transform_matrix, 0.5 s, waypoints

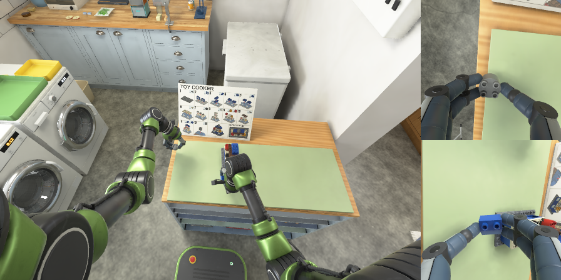R 460 -28 95, 45 22 -87, 85 20 49, 28, tips 0 -22 145, 12 22 146, -12 22 147. L 625 241 80, 0 0 -100, 3 -100 0, 24, tips 0 21 145, 12 -21 146, -12 -19 146. Base. Camera 105 7 934, 56 5 -83, 9 -100 0
right matrix: -0.280 0.849 0.449 0.460 0.955 0.200 0.217 -0.028 0.094 0.489 -0.867 0.095; gripper: 0.028; thumb: 0.000 -0.022 0.145; index: 0.012 0.022 0.146; middle: -0.012 0.022 0.147
left matrix: 1.000 0.027 -0.003 0.625 0.027 -1.000 0.005 0.241 -0.002 -0.005 -1.000 0.080; gripper: 0.024; thumb: 0.000 0.021 0.145; index: 0.012 -0.021 0.146; middle: -0.012 -0.019 0.146
base: 0.000 0.000 0.000

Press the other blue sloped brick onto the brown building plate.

right matrix: -0.105 0.885 0.454 0.460 0.976 0.006 0.216 -0.036 0.188 0.466 -0.865 0.101; gripper: 0.013; thumb: 0.000 -0.017 0.144; index: 0.012 0.018 0.145; middle: -0.012 0.016 0.145
left matrix: 1.000 0.027 -0.003 0.625 0.027 -1.000 0.004 0.241 -0.003 -0.004 -1.000 0.080; gripper: 0.009; thumb: 0.000 0.014 0.143; index: 0.012 -0.013 0.144; middle: -0.012 -0.014 0.145
